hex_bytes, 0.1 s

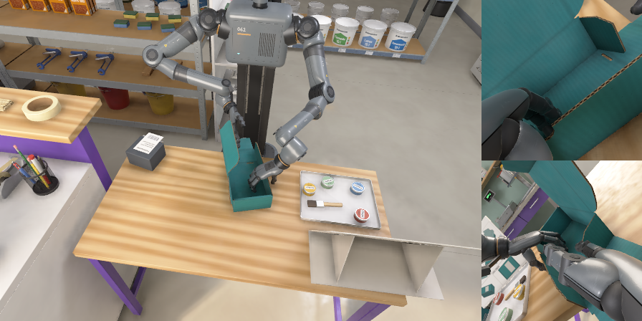R 81 852 997, 92 15 -36, -39 31 -87, 47, tips 71 87 86, 34 145 93, 6 156 98, -22 148 93. L 124 932 742, 3 100 0, 99 -3 16, 66, tips 17 -5 123, 27 -88 125, 6 -88 125, -16 -88 121. Base. Camera 1752, 3 73 68, 100 -3 0

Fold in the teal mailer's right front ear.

79A7408218517737C2833800800800800800800800800800800800800800800800800800800482800800800800800800800800800800800800800800800
